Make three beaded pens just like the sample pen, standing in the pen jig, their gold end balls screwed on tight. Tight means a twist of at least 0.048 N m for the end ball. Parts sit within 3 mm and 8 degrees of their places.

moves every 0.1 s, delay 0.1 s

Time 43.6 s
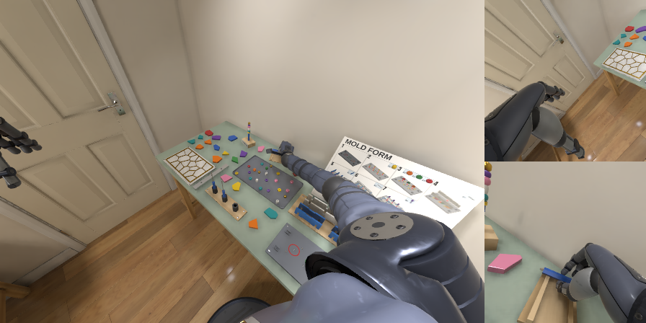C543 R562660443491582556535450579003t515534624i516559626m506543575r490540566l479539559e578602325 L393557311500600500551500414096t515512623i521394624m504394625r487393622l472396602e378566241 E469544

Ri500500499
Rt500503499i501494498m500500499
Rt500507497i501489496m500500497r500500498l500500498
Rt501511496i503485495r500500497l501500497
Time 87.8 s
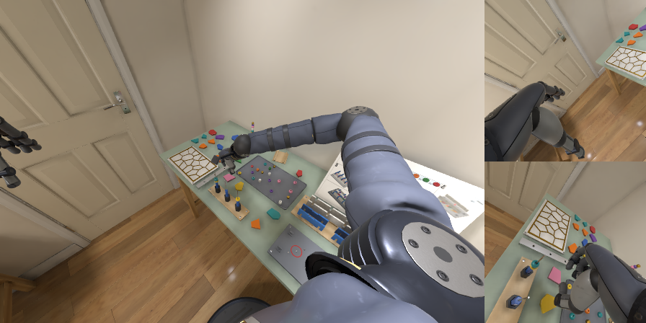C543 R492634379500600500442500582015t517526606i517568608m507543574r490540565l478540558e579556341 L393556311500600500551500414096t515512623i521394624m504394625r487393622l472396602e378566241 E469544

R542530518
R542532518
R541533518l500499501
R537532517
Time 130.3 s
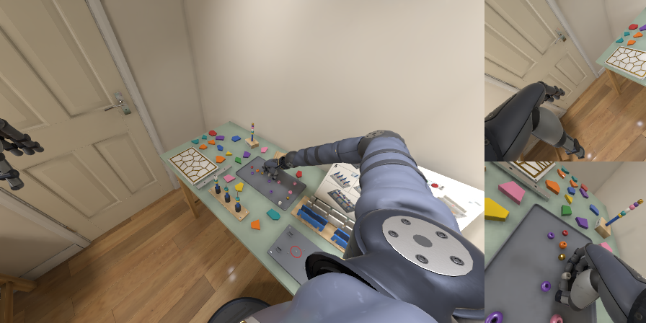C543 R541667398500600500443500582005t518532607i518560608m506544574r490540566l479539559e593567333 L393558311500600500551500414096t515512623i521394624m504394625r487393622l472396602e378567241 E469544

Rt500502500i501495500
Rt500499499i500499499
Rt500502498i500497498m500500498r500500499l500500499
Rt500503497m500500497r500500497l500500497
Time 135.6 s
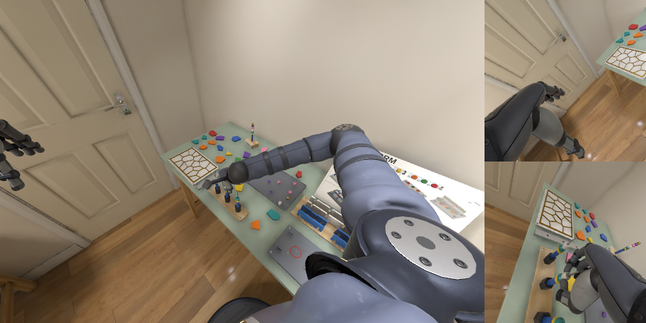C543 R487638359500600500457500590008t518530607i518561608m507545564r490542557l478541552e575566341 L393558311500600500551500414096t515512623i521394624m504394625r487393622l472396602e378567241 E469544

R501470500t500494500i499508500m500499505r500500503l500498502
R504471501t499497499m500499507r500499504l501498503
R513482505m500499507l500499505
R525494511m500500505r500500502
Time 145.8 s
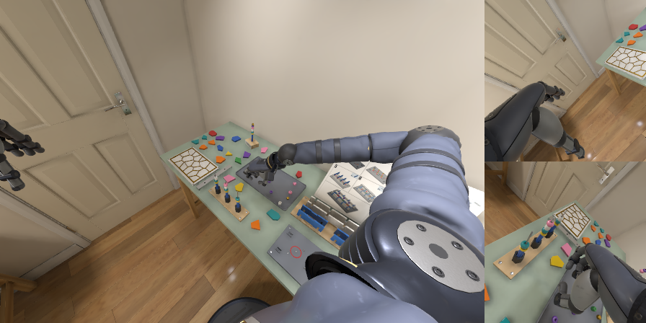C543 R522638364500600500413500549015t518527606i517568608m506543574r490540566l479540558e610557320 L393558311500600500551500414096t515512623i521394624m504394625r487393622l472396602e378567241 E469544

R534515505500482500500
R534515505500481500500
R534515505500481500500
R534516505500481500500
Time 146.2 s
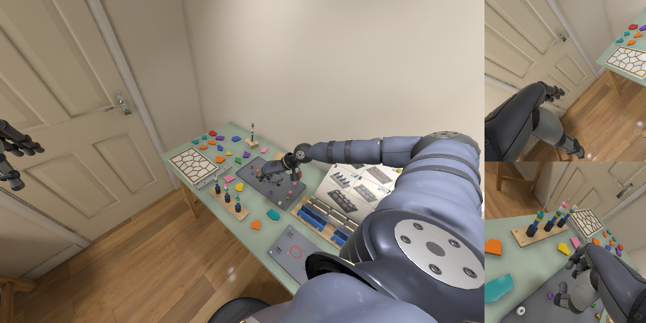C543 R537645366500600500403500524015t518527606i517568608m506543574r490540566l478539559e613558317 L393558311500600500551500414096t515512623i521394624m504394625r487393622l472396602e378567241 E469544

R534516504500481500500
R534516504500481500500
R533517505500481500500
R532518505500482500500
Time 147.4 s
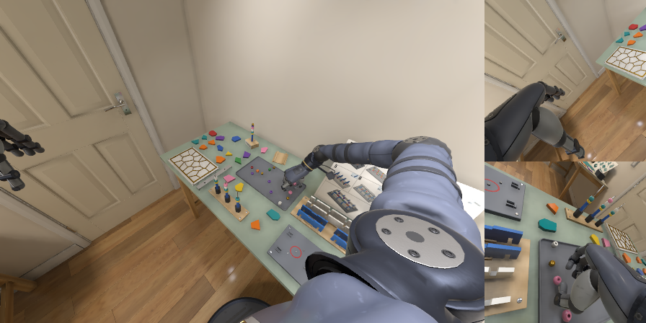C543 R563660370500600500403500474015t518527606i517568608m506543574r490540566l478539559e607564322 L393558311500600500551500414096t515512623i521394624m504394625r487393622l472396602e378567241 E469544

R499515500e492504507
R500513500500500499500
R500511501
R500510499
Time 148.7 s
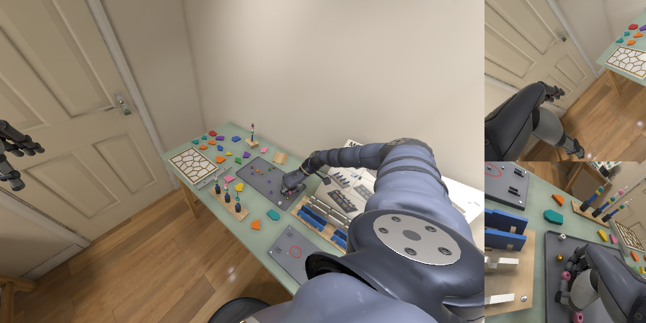C543 R563668370501600500404501473007t518531606i518562608m506543574r490540566l478539559e604567325 L393559311500600500551500414096t515512623i521394624m504394625r487393622l472396602e378567241 E469544

Rt500501500i501494499
Rt500499499i500498498m500500499r500500499
Rt500502498i500498497m500500497r500500497l501501498
Ri500498498
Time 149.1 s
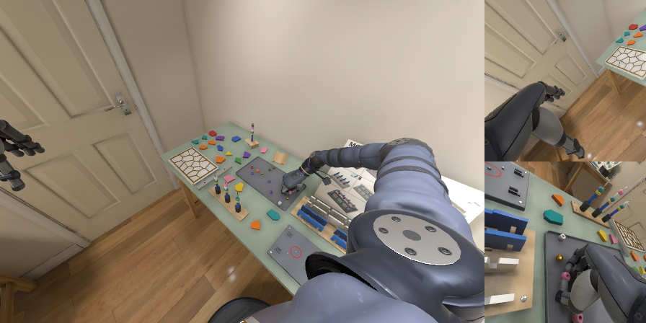C543 R563668370501600500404501473006t518531606i518560607m506544573r490540565l479539559e604567325 L393559311500600500551500414096t515512623i521394624m504394625r487393622l472396602e378567241 E469544

Rt500504499i500497499m500500497r500500497l501500497
Rm500500497r500500497l500500498
Ri501496499m500500497r500500497l500500498
Rm500500497r500500497l500500498
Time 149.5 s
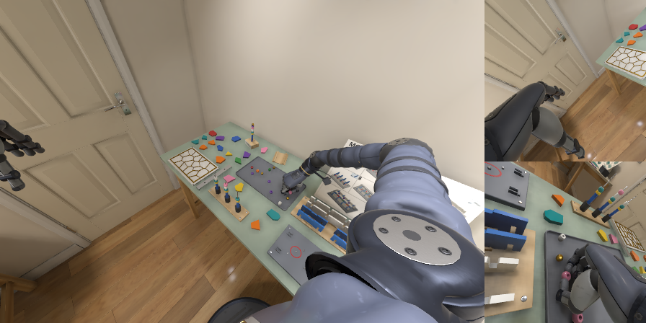C543 R563668370501600500404501473005t518533606i518560608m506544569r491540562l479540556e604567325 L393559311500600500551500414096t515512623i521394624m504394625r487393622l472396602e378567241 E469544

Rm500500497l500501498
hold
Rm500501498r499501498l500501498
hold
R500498500
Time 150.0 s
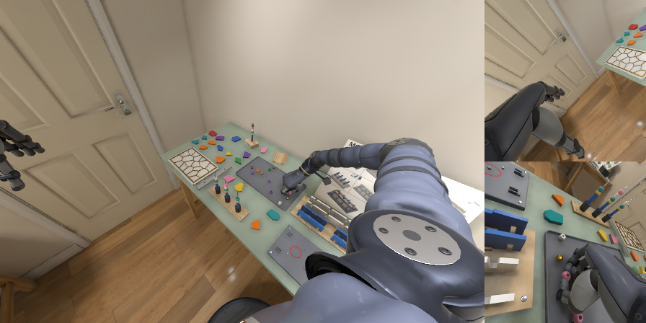C543 R563668370501600500404501473005t518533606i519560608m506544565r490541558l479541552e604567325 L393559311500600500551500414096t515512623i521394624m504394625r487393622l472396602e378567241 E469544

R499489500m500500499r500502499
R496479500500501500500
R485473500500503500500
R471471500500504500500
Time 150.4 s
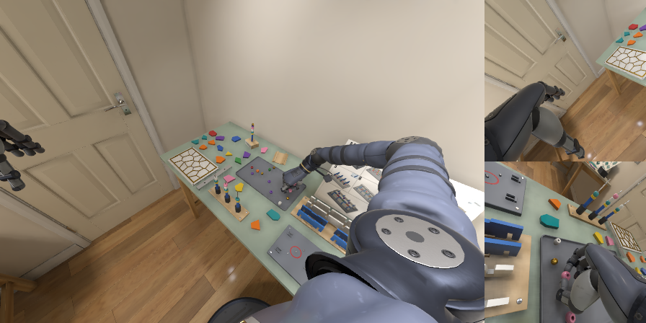C543 R560661370501600500403501475005t518533606i519560608m506544564r490542557l478541552e606564323 L393558311500600500551500414096t515512623i521394624m504394625r487393622l472396602e378567241 E469544

R460471501500505500500
R454473501500505500500
R451475501500505500500e491492510
R450476501500506501500
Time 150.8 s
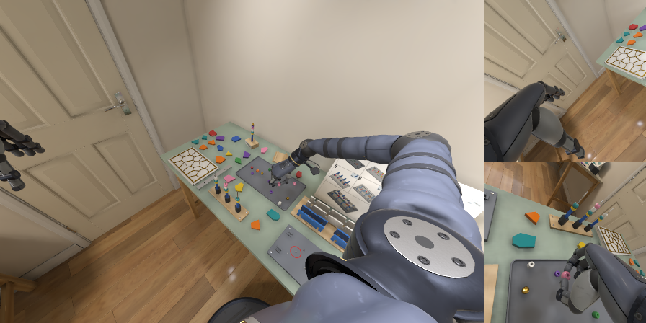C543 R541649370501600500402501482005t518533606i519560608m506544564r490542557l478541552e605560325 L393558311500600500551500414096t515512623i521394624m504394625r487393622l472396602e378567241 E469544

R450477501500506501500
R450478500500505500500
R450479500500506500500
R450479500500506500500e477491517
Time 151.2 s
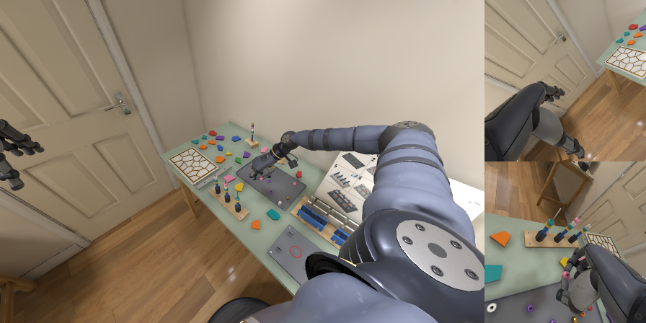C543 R517638371501600500400501492005t518533606i519560608m506544564r490542557l478541552e598557331 L393558311500600500551500414096t515512623i521394624m504394625r487393622l472396602e378567241 E469544

R449479500500506500500e474488518
R449479501500505501500e470486517
R449480501500505501500e468489517
R449481501500506500500e465489516
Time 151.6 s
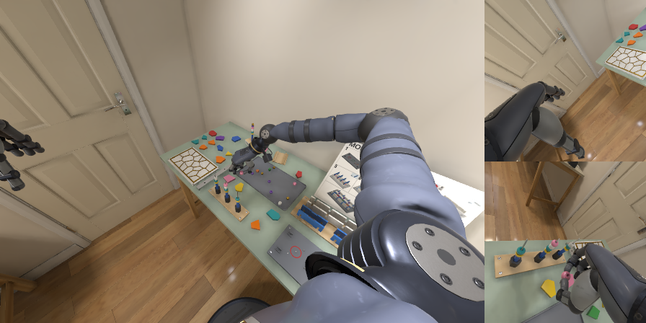C543 R498631371501600500400501499005t518533606i519560608m506544564r490542557l478541552e585553338 L394558311500600500551500414096t515512623i521394624m504394625r487393622l472396602e378567241 E469544

R449482501500506500500e461486515
R452485500500505500500t501502499
R461490500501504500500
R473496500501503501500
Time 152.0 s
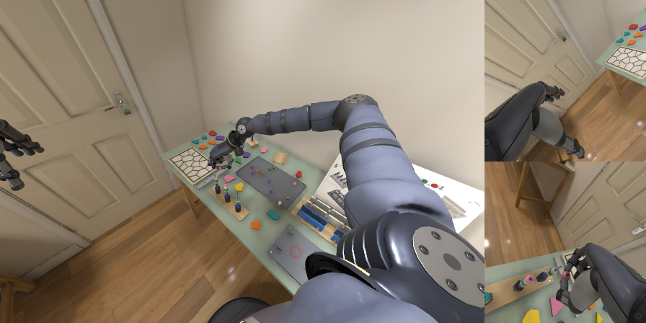C543 R478624371501600500400501506005t518533606i519560608m506544564r490542557l478541552e570547344 L394558311500600500551500414096t515512623i521394624m504394625r487393622l472396602e378567241 E469544

R487500500500502501500
R496500500
hold
hold
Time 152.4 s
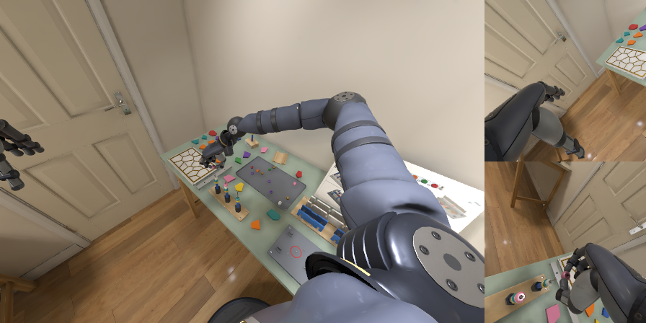C543 R474624372501600500400501508005t518533606i519560608m506544564r490542557l478541552e566547344 L393558311500600500551500414096t515512623i521394624m504394625r487393622l472396602e378567241 E469544

R501508499
R501516499
R501516500
R500512500
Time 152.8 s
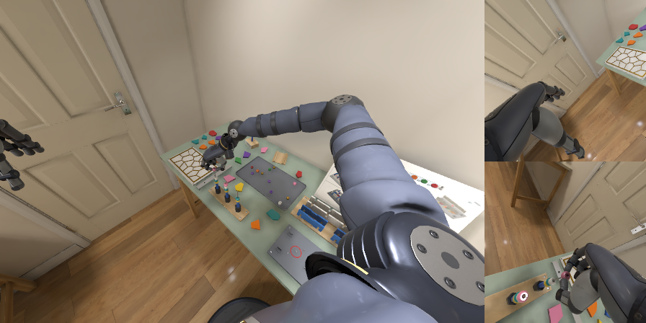C543 R474630371501600500400501508005t518533606i519560608m506544564r490542557l478541552e566550345 L393558311500600500551500414096t515512623i521394624m504394625r487393622l472396602e378567241 E469544

R500511500
R500512500e496504501
R500516500e495504501
R500518500e495506501
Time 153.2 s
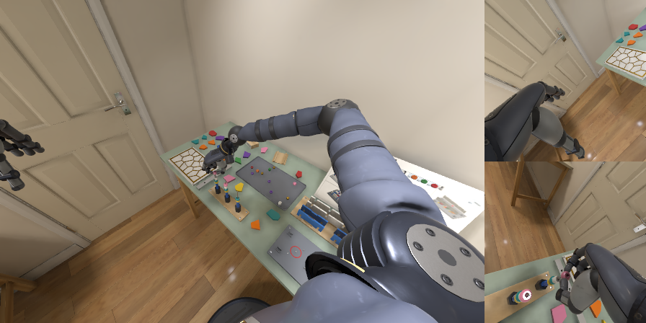C543 R474636371501600500400501508005t518533606i519560608m506544564r490542557l478541552e565552345 L394558311500600500551500414096t515512623i521394624m504394625r487393622l472396602e378567241 E469544

R500513499e497508501
R500505500
hold
hold
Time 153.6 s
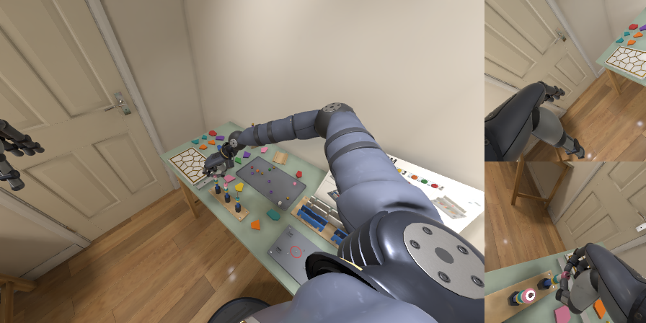C543 R474638371501600500400501508005t518533606i519560608m506544564r490542557l478541552e564554345 L393558311500600500551500414096t515512623i521394624m504394625r487393622l472396602e378567241 E469544

Ri500497499
R500501500t500501500i500499500
Rt500499500i500501500
R500498500t500497500i500502499
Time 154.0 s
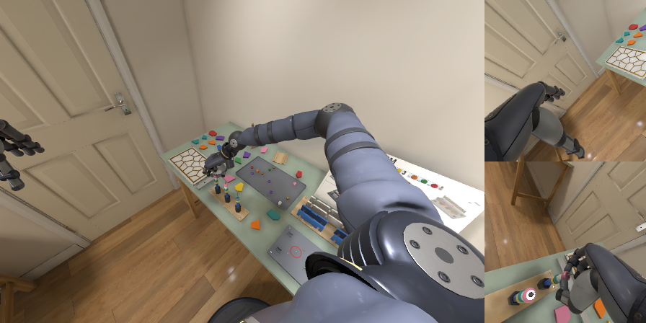C543 R474638371500600500400501508006t518532606i518561608m506544564r490542557l478541552e564554345 L393558311500600500551500414096t515512623i521394624m504394625r487393622l472396602e378567241 E469544

R500487500t500496500i500503499
R501476500t500496500i500504500
R506473499499502501500i500504500m500499503r500500502l500500502
R514477496498504501500t499499500i499502500m500499506r500499504l500499504
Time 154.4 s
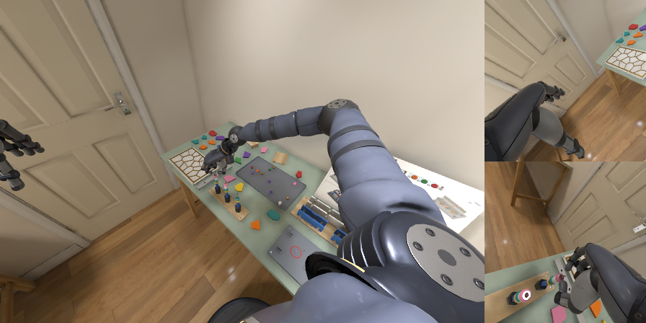C543 R475630371500600499400500509012t518528606i518565608m506544565r490542558l478541553e567551345 L394558311500600500551500414096t515512623i521394624m504394625r487393622l472396602e378567241 E469544

R529485494496507503500m500499507l500499503e531488491
R542494492495510504500m500500506e545495485
R549502490494511505500r500500502l500500502e552504480
R551507490494511505500e550509477
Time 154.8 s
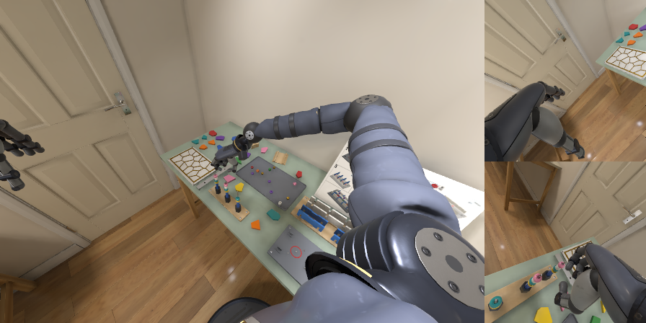C543 R493628367493599492403495524012t517528606i517566608m506543573r490541562l478540557e584549339 L393559311500600500551500414096t515512623i521394624m504394625r487393622l472396602e378567241 E469544

R550513490494511505500m500500501r500500502
R549516489494512504500r500500502l500500502
R547518489497512501500r500500502e540514471
R546520489501512497500e534512469
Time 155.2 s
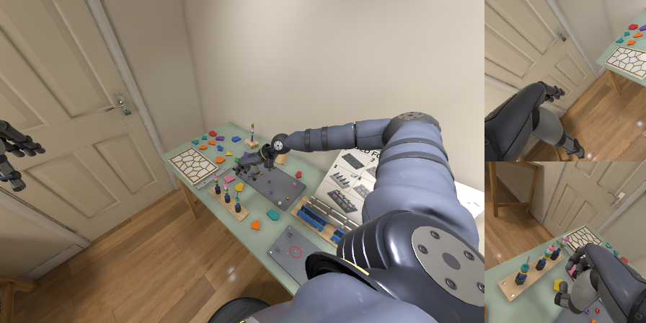C543 R512633363487598488408492540012t517528606i517566608m506543574r490541564l478540559e604554326 L393559311500600500551500414096t515512623i521394624m504394625r487393622l472396602e378567240 E469543

R545522489502512495500r500499501l501499501e529509471
R544523489503512495500r500499501
R542526489503512495500
R541528490503512494500
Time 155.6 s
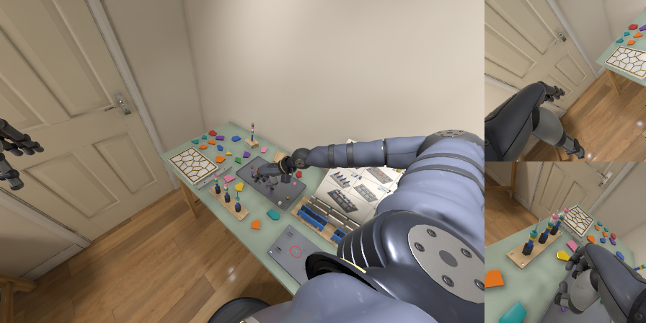C543 R533645358493600495418497557012t517528606i517566608m506543574r490540566l479539560e615557314 L393558311500600500551500414096t515512623i521394624m504394625r487393622l472396602e378567241 E469544

R539530491503512494500
R536530492503511495500
R527526494503509496500
R517520496502507497500
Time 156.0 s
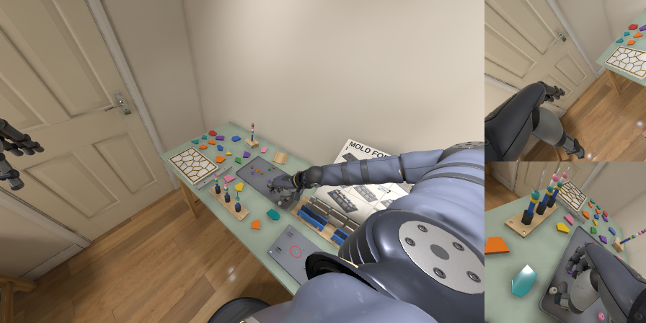C543 R546655355499600499427500568012t517528606i517566608m506543574r490540566l479539560e619558308 L393558311500600500551500414096t515512623i521394624m504394625r487393622l472396602e378567241 E469544

R508511498501504498500
hold
hold
hold
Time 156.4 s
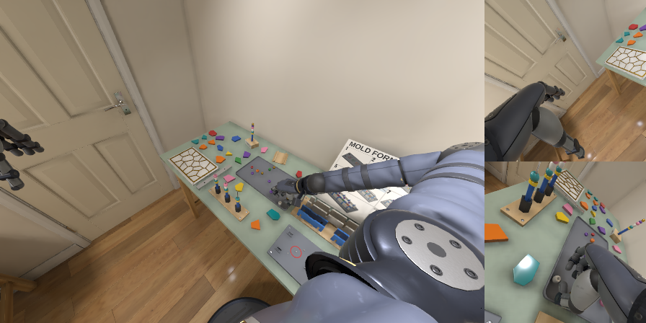C543 R548658355500600500429500571012t517528606i517566608m506543574r490540566l479539560e619558308 L393558311500600500551500414096t515512623i521394624m504394625r487393622l472396602e378567241 E469544

R500509501
R499519501
R499521500
R499516500
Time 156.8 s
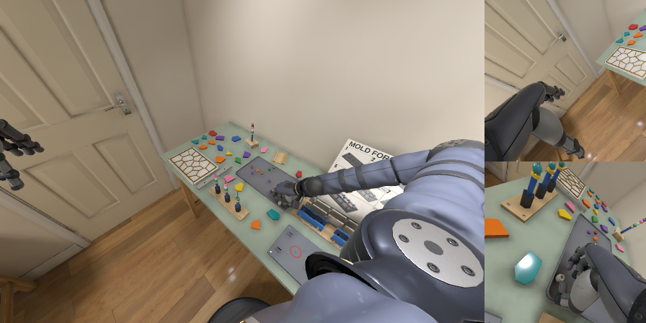C543 R548665355501600500429501570012t517528606i517566608m506543574r490540566l479539560e616559313 L393558311500600500551500414096t515512623i521394624m504394625r487393622l472396602e378567241 E469544

R499508499
R500502499
hold
hold
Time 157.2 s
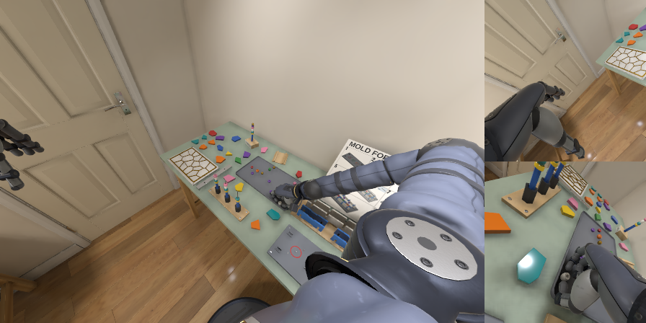C543 R548666355500600500429500570012t517528606i517566608m506543574r490540566l479539560e614560315 L393558311500600500551500414096t515512623i521394624m504394625r487393622l472396602e378567241 E469544

hold
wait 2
R500500501
hold
hold
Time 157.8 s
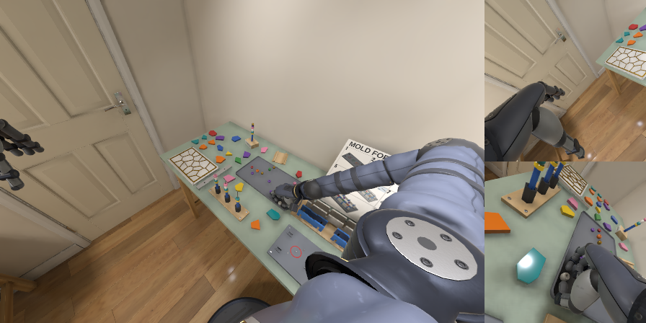C543 R548667355501600500429500570012t517528606i517566608m506543574r490540566l479539560e614560315 L393558311500600500551500414096t515512623i521394624m504394625r487393622l472396602e378567241 E469544

hold
Rt500505500i500495500
hold
Ri501495500
Ri501495500
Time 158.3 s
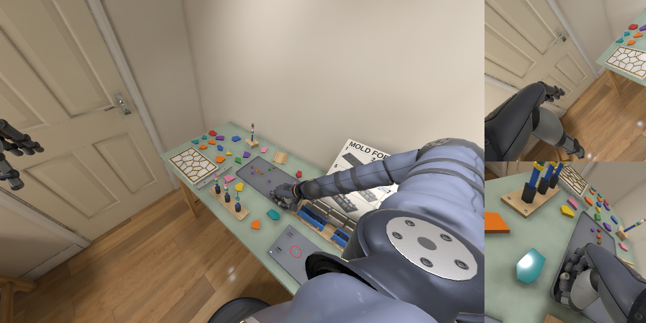C543 R548666355501600500429500570006t517532606i518562608m506543574r490540566l479539560e614560315 L393558311500600500551500414096t515512623i521394624m504394625r487393622l472396602e378567241 E469544

Rt500501500i501495500
Rt500502500i500495500
Rt500499500i500499499
Rt500502499i500498498m500500498r500500498l500500498
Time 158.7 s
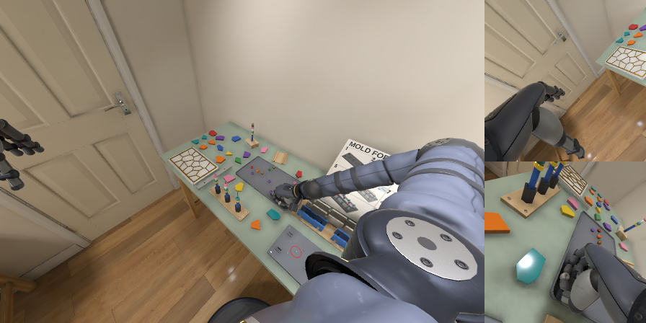C543 R548666355500600500429500570004t517532607i518558608m506543574r490540566l479539560e614560315 L393558311500600500551500414096t515512623i521394624m504394625r487393622l472396602e378567241 E469544

Rt501503498i501497498m500500497r500500497l501500497
Rt501504498i501496498m500500497r500500497
Rm500500497r500500497l501501497
Rm500500497r500500497
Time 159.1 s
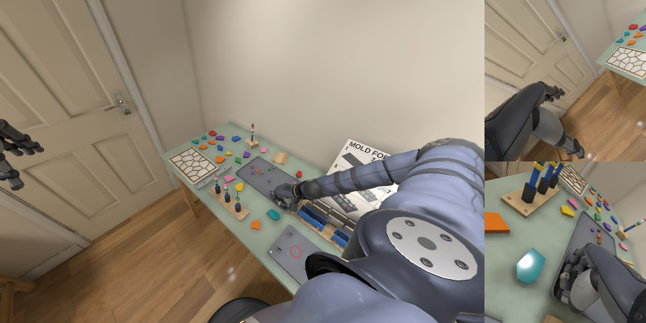C543 R548667355501600500429500570003t518533606i519558608m506543570r490540562l479539556e614560315 L393558311500600500551500414096t515512623i521394624m504394625r487393622l472396602e378567241 E469544

Rm500500497r500500497l500500498
Rm500500497r500501497l500500498
hold
R500495500m500501498l500501499
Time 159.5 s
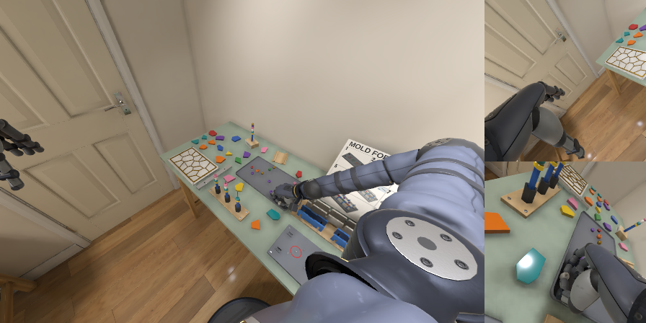C543 R548666355501600500429500570003t518534606i519558608m506543566r490541559l479540553e614560315 L393558311500600500551500414096t515512623i521394624m504394625r487393622l472396602e378567241 E469544

R499487500
R491482500m500501498r499501499l500501499
R479482501e499501500
R469480503500498501500e494502507
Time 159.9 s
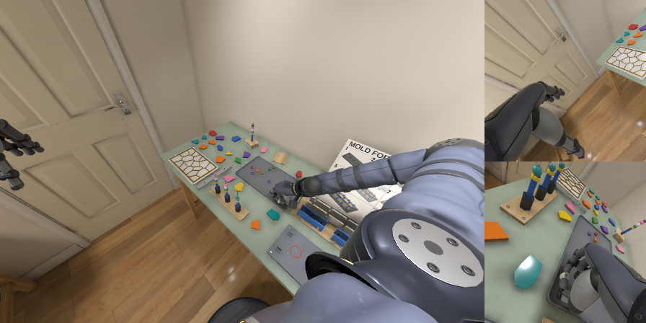C543 R543660356500600500429500571003t518534606i519558608m506545564r490542558l478541552e615559313 L393558311500600500551500414096t515512623i521394624m504394625r487393622l472396602e378566241 E469543

R463476503499495502500e492500509
R462471502497491503500
R466469499496486504500
R470465498497483504500
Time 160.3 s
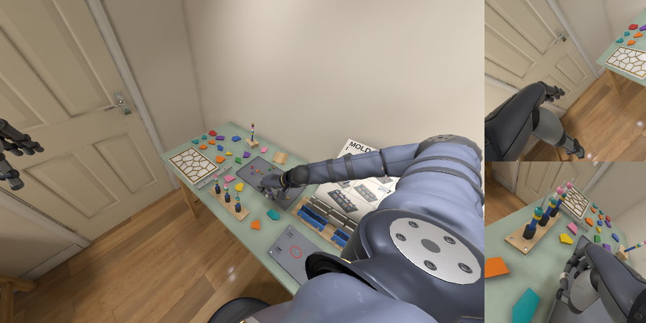C543 R528648356497600496421499561003t518534606i519558608m506545564r490542557l478541552e612558317 L394558311500600500551500414096t515512623i521394624m504394625r487393622l472396602e378567241 E469544

R473463496498483502500
R476461494500483500500
R478460491503482499500
R479460488504484498500
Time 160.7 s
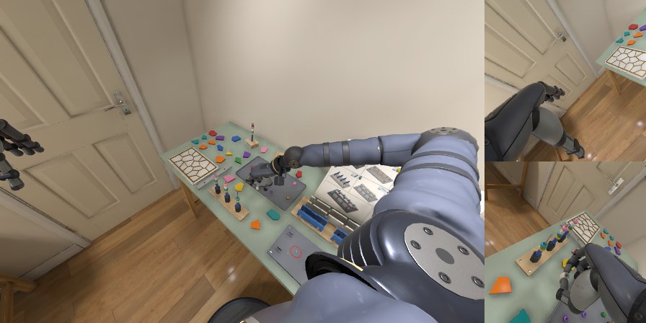C543 R518632353497600496408499538003t518534606i519558608m506545564r490542557l478541552e611556319 L393558311500600500551500414096t515512623i521394624m504394625r487393622l472396602e378567241 E469544

R479462485504487498500
R476472485503491498500
R469487487
R468501491e474493523
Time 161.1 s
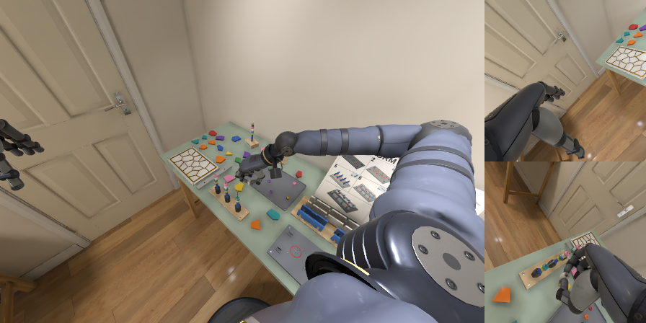C543 R507620348500600501403500525003t518534606i519558608m506545564r490542557l478541552e606553325 L393558311500600500551500414096t515512623i521394624m504394625r487393622l472396602e378567241 E469544

R473510496
R483510499
R493506499
hold
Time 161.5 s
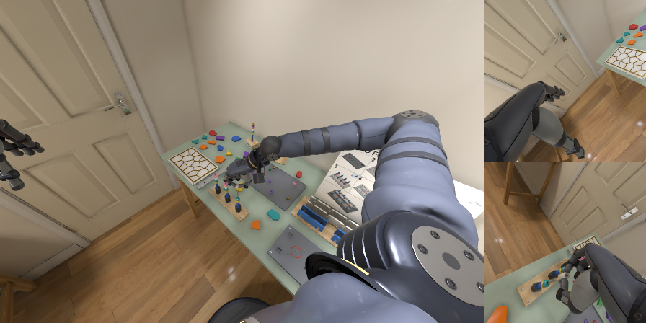C543 R499624347500600500403500526003t518534606i519558608m506545564r490542557l478541552e599552330 L394558311500600500551500414096t515512623i521394624m504394625r487393622l472396602e378567241 E469544

hold
hold
R501507500
R501514501
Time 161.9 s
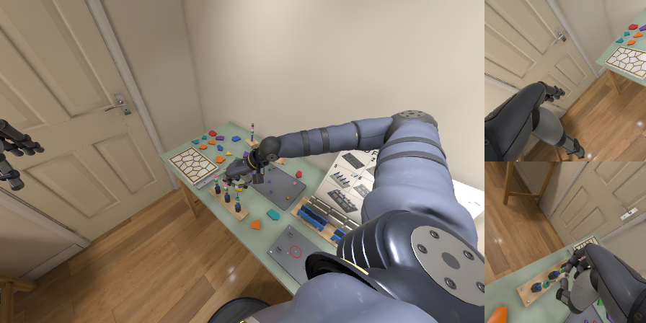C543 R499626347500600500403500526003t518534606i519558608m506545564r490542557l478541552e598553331 L394558311500600500551500414096t515512623i521394624m504394625r487393622l472396602e378567241 E469544

R501514501
R501511500
R501510500
R500510500
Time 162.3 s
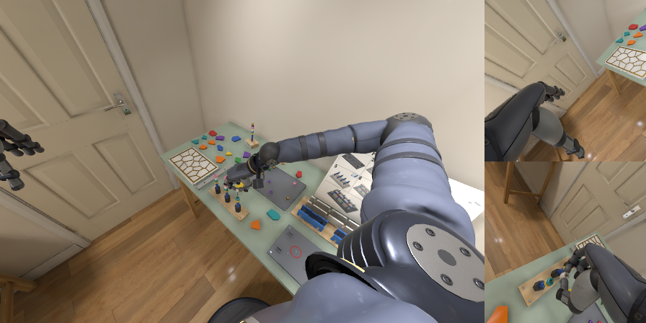C543 R499630347500600500403500526003t518534606i519558608m506545564r490542557l478541552e597554331 L393558311500600500551500414096t515512623i521394624m504394625r487393622l472396602e378567241 E469544

R500515500
R500520500
R500522500
R500519500
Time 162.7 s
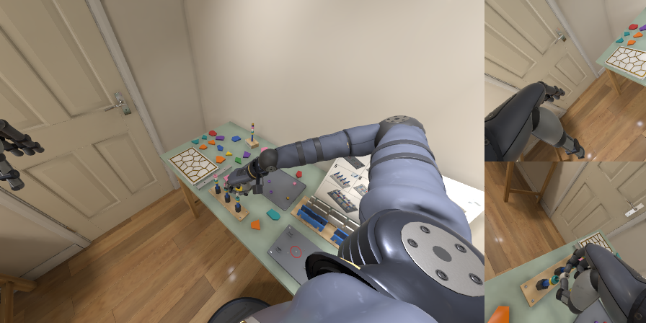C543 R499638347500600500403500526003t518534606i519558608m506545564r490542557l478541552e595557333 L393558311500600500551500414096t515512623i521394624m504394625r487393622l472396602e378567241 E469544

R500511500
hold
R500500500
hold
Rt499502499i500496499
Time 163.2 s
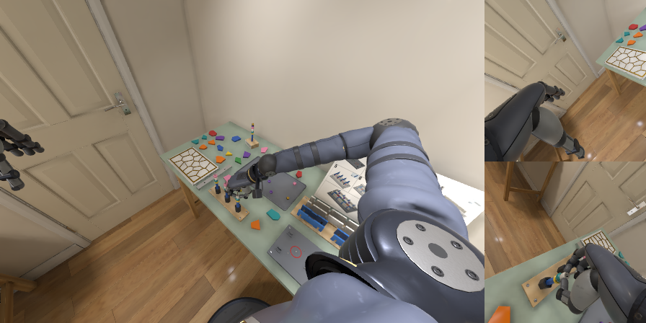C543 R499641347500600500403500526003t518534606i519558608m506545564r490542557l478541552e595558333 L393558311500600500551500414096t515512623i521394624m504394625r487393622l472396602e378567241 E469544

R500500500t500501500i500499500
R500501500t500499500i500501500
R500500500t500497500i500502499
R500497500t500496500i500503500
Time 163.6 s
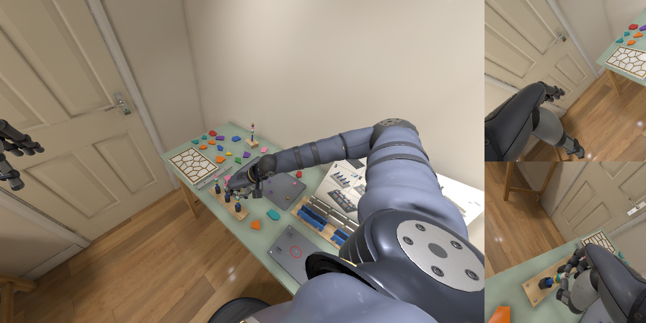C543 R499641347500600500403500526005t518532606i518559608m506545564r490542557l478541552e595559333 L393558311500600500551500414096t515512623i521394624m504394625r487393622l472396602e378567241 E469544

R500485500t500495501i500504500e503491499
R500473500t500495500i499507500m500499505r500499504l500498502
R502470501500502500500i499506500m500500506l501498503
R504476505500504500500m500500506l501499506
